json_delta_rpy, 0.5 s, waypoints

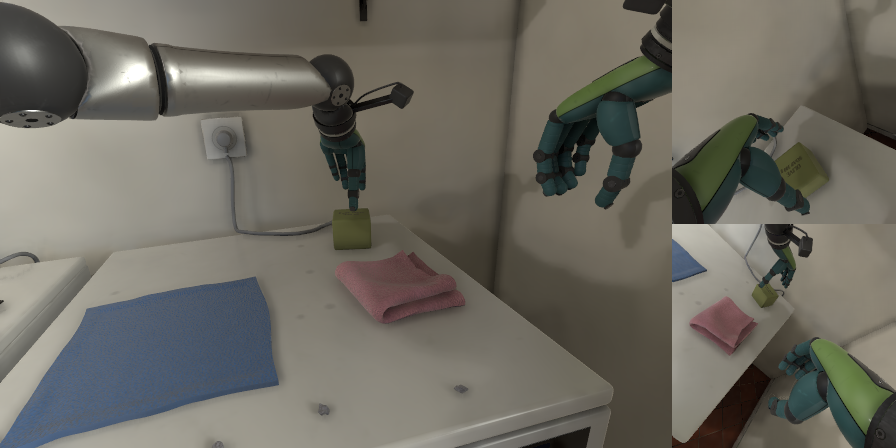R 723 -84 157, 0 1 -100, 56 83 1, 42, tips 15 18 124, 21 76 125, 4 75 125, -13 76 122, -27 78 109. L 809 255 99, 6 0 -100, -90 -43 -5, 96, tips 15 13 123, 21 -106 124, 4 -106 125, -12 -107 121, -28 -104 102. Camera 254 -90 269, 77 55 -33, 56 -82 -6

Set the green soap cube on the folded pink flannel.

{"right": {"position": {"x": 0.3, "y": 0.0, "z": -0.2}, "thumb": {"thumb_x": -0.1, "thumb_y": 0.1, "thumb_z": 0.0}, "index": {"index_x": -0.2, "index_y": 0.3, "index_z": -0.6}, "middle": {"middle_x": 0.2, "middle_y": -0.7, "middle_z": -0.3}, "ring": {"ring_x": 0.0, "ring_y": -0.1, "ring_z": 0.0}, "little": {"little_x": -0.7, "little_y": -0.9, "little_z": -0.2}}, "left": {"position": {"x": 0.5, "y": 3.4, "z": -53.9}, "rotation": {"roll": -0.3, "pitch": -0.4, "yaw": 5.0}, "thumb": {"thumb_x": 0.7, "thumb_y": -0.2, "thumb_z": -0.1}, "index": {"index_x": -0.1, "index_y": 0.0, "index_z": 0.5}, "middle": {"middle_x": -0.1, "middle_y": 0.2, "middle_z": 0.0}, "ring": {"ring_x": 0.1, "ring_y": 0.2, "ring_z": 0.1}, "little": {"little_x": -0.2, "little_y": -0.7, "little_z": -0.2}}}
